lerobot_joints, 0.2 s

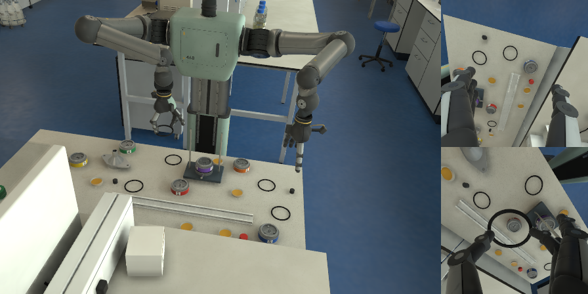R joints 107 30 -110 139 -71 1 54, 335 -113 277, -1 1 -100, -79 61 2, 61, tips 0 -45 145, 23 78 145, 0 33 146, -23 79 145. L joints 128 64 -132 104 -80 14 -45, 483 432 333, 0 -1 -100, 98 18 0, 126, tips 0 76 145, 23 -74 147, 0 -74 147, -23 -74 147. Torso joints 882. Base. Camera 1661 288 1162, -81 -9 -58, -16 98 7
{"right_j1.pos": 106.8, "right_j2.pos": 29.8, "right_j3.pos": -110.3, "right_j4.pos": 138.7, "right_j5.pos": -70.6, "right_j6.pos": 1.2, "right_j7.pos": 54.2, "right_grip.pos": 48, "right_thumb_x.pos": 0.0, "right_thumb_y.pos": -45.0, "right_thumb_z.pos": 145.0, "right_index_x.pos": 23.0, "right_index_y.pos": 77.8, "right_index_z.pos": 145.3, "right_middle_x.pos": 0.0, "right_middle_y.pos": 33.5, "right_middle_z.pos": 146.2, "right_ring_x.pos": -23.0, "right_ring_y.pos": 79.3, "right_ring_z.pos": 144.9, "left_j1.pos": 127.8, "left_j2.pos": 64.5, "left_j3.pos": -131.7, "left_j4.pos": 103.5, "left_j5.pos": -79.6, "left_j6.pos": 13.7, "left_j7.pos": -45.2, "left_grip.pos": 100, "left_thumb_x.pos": 0.0, "left_thumb_y.pos": 75.7, "left_thumb_z.pos": 144.9, "left_index_x.pos": 23.0, "left_index_y.pos": -74.1, "left_index_z.pos": 146.5, "left_middle_x.pos": 0.0, "left_middle_y.pos": -74.1, "left_middle_z.pos": 146.5, "left_ring_x.pos": -23.0, "left_ring_y.pos": -74.1, "left_ring_z.pos": 146.5, "t1.pos": 881.9, "forward.pos": 0.0, "left.pos": 0.0, "turn_left.pos": 0.0}

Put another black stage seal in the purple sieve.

{"right_j1.pos": 107.2, "right_j2.pos": 23.4, "right_j3.pos": -106.5, "right_j4.pos": 138.0, "right_j5.pos": -70.8, "right_j6.pos": 4.2, "right_j7.pos": 59.8, "right_grip.pos": 36, "right_thumb_x.pos": 0.0, "right_thumb_y.pos": -36.5, "right_thumb_z.pos": 144.4, "right_index_x.pos": 23.0, "right_index_y.pos": 77.7, "right_index_z.pos": 145.4, "right_middle_x.pos": 0.0, "right_middle_y.pos": 19.2, "right_middle_z.pos": 143.6, "right_ring_x.pos": -23.0, "right_ring_y.pos": 79.1, "right_ring_z.pos": 145.0, "left_j1.pos": 127.8, "left_j2.pos": 64.5, "left_j3.pos": -131.6, "left_j4.pos": 103.5, "left_j5.pos": -79.6, "left_j6.pos": 13.7, "left_j7.pos": -45.2, "left_grip.pos": 100, "left_thumb_x.pos": 0.0, "left_thumb_y.pos": 75.7, "left_thumb_z.pos": 144.9, "left_index_x.pos": 23.0, "left_index_y.pos": -74.1, "left_index_z.pos": 146.5, "left_middle_x.pos": 0.0, "left_middle_y.pos": -74.1, "left_middle_z.pos": 146.5, "left_ring_x.pos": -23.0, "left_ring_y.pos": -74.1, "left_ring_z.pos": 146.5, "t1.pos": 881.9, "forward.pos": 0.0, "left.pos": 0.1, "turn_left.pos": 0.0}
